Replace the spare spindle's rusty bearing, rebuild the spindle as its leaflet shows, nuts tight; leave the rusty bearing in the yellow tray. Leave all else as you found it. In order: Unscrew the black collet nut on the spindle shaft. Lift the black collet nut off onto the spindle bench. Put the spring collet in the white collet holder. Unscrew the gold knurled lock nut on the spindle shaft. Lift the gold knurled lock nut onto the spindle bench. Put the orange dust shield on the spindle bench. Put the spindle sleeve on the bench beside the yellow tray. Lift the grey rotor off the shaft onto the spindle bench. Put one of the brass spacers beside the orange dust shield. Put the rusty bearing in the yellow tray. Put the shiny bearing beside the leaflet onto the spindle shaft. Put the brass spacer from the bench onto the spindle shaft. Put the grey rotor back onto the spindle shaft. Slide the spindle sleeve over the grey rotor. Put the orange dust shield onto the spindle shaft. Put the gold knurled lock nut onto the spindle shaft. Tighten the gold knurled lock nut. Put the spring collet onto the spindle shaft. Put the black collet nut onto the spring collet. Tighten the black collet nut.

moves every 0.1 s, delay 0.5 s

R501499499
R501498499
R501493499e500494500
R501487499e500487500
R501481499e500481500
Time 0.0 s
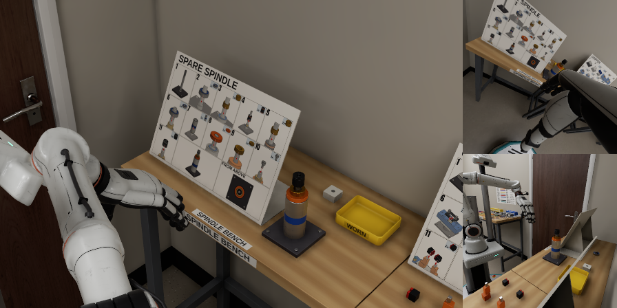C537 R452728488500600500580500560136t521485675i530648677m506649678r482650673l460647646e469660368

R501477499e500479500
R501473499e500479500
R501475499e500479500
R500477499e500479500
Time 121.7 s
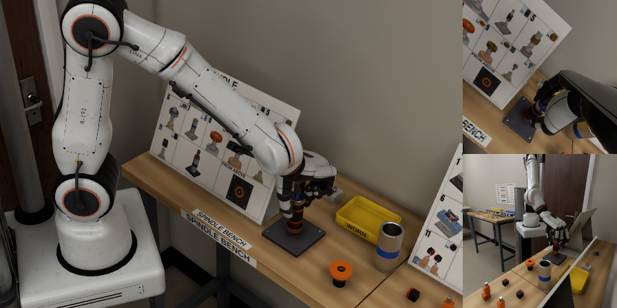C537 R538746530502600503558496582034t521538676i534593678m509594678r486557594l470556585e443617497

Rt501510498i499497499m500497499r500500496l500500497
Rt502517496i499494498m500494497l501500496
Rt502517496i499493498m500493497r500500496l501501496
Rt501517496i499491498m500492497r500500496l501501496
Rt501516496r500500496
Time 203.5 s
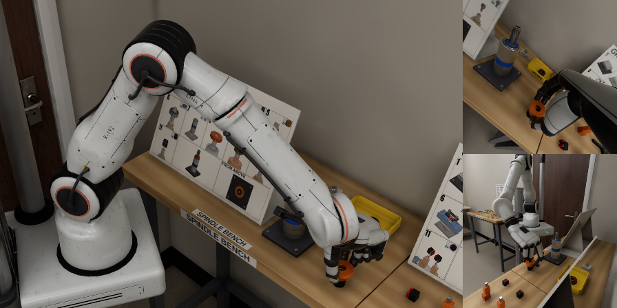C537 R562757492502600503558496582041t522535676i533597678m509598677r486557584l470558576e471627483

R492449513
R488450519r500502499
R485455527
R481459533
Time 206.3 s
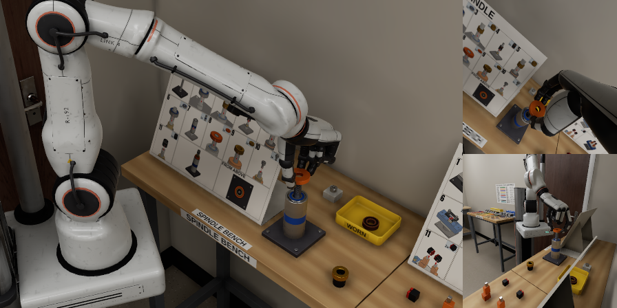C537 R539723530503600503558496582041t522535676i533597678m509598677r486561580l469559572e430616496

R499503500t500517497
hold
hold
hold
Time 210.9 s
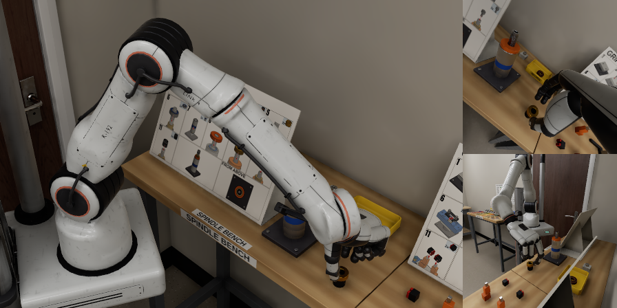C537 R562754492502600503557496582048t521532676i533601678m509601678r486557594l470555585e469627484

hold
hold
R498505500
R498511500
R498513500
R499512500
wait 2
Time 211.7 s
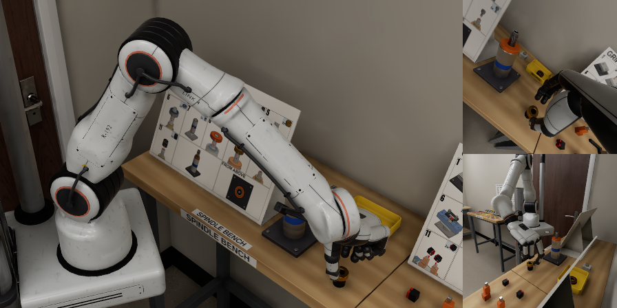C537 R562754492502600503557496582048t521532676i533601678m509601678r486557594l470555585e469626484

R498499500
Rt500505500i500496500m500495500
hold
Ri500496500m500495500
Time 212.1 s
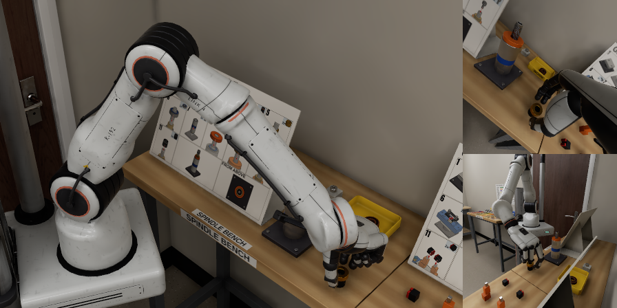C537 R561760492502600503557496582048t521532676i533601678m509601678r486557594l470555585e472628483

Rt500504500i500496500m500495500
Ri500496500m500495500
Rt500503500i500496500m500495500
Rt500504500i500496500m500495500
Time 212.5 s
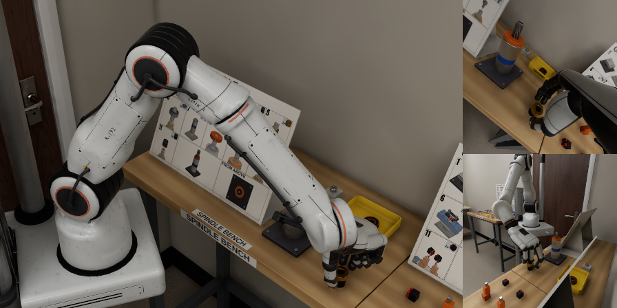C537 R561760492502600503557496582041t522535676i533598678m509598678r486557594l470555585e472628483

Ri500496500m500495500
Rt500499500i500496500m500500499
Ri500496500m500500499
Rt500508498i500499499m500495498r500500499l500500499
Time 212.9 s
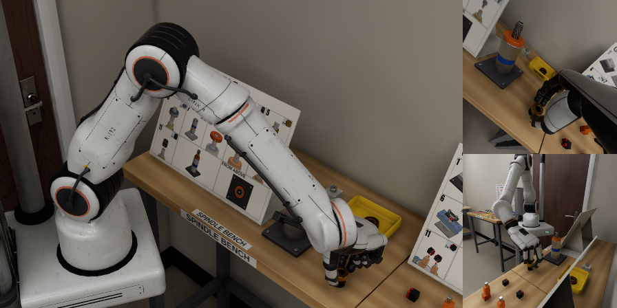C537 R561760492502600503557496582033t522539677i533594678m509592678r486557594l470555585e472628483

Rt501515497i499497499m500492498r500500496l501500496
Rt501515497
Ri499496499r500500496l501501496
Rt500512497i500495498r500500496l501501496
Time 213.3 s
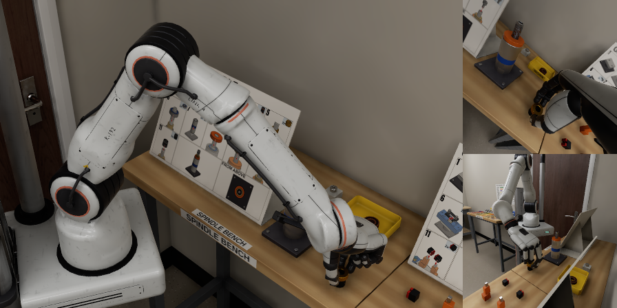C537 R561760492502600503557496582030t522539677i533590678m509590678r486557594l470555585e472628483

Rr500500496
Rr500501496l500501497
Rr500501496l500501497
hold
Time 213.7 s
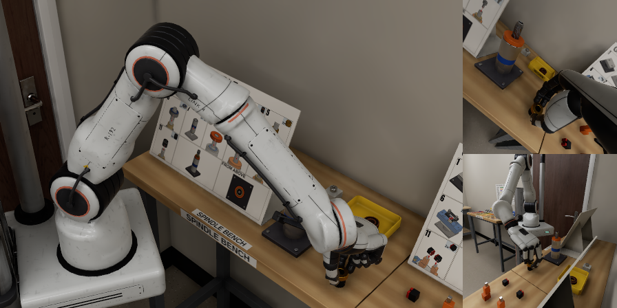C537 R561760492502600503557496582027t522541677i533590678m509590678r486557590l470556581e472628483

R500496500i499496499m499492497r500501496l500501497
R500489500
R499476501
R498463503500499500500r499502498l500501498
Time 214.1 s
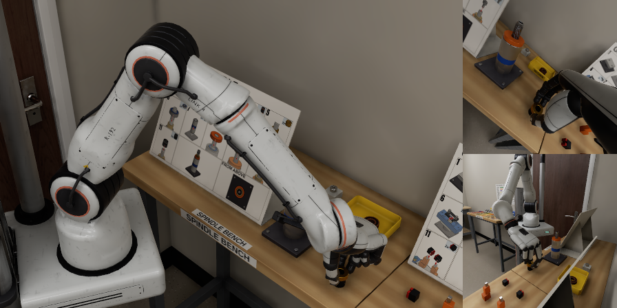C537 R561760492502600503557496582027t522541677i534590677m509589678r486557585l470557577e472628483

R496455507t500513497i499495499
R493453511t500515496i499494499m500491497
R490454516500499501500t500516495m500490496r500502499
R487457522t500517495i499493498
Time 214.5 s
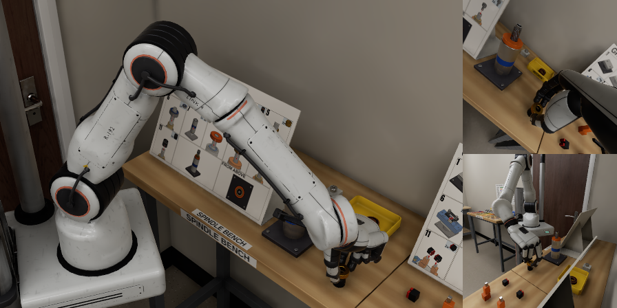C537 R561755492502600503557496582027t522541677i534590677m509589678r486558581l469558574e469626484

R484461528500499501500
R482466531501498501500
R480471535
R478476538
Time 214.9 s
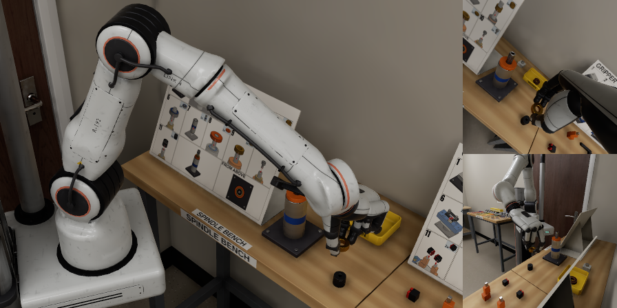C537 R559738496503600503557496582027t522541676i533590678m509589678r486560580l469559572e460622487

R478483539500499500500
R477490540
R480499534501499501500
R486508524
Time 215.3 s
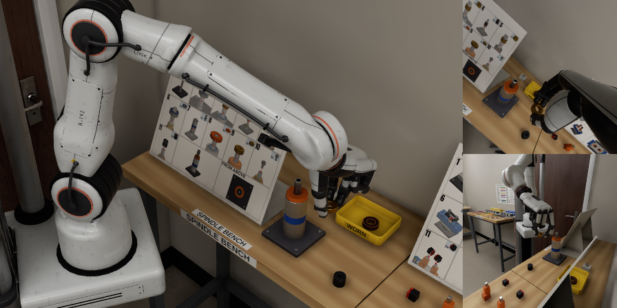C537 R550721510502600503555496583026t522542676i533590678m509589678r486561579l469559572e442617494

R492514514501499500500
R496515505
R498510501
R500504499
